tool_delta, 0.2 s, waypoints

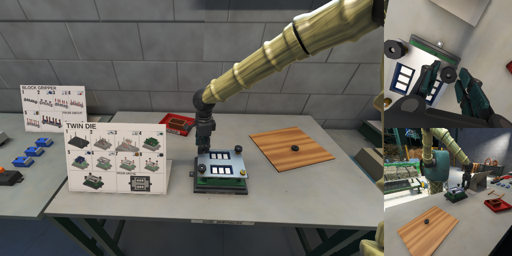R 46 524 540, 1 100 -1, -13 1 99, 45. Base. Camera 660, 0 62 79, 100 0 0

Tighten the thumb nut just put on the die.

R501500500500500441500 B500500500
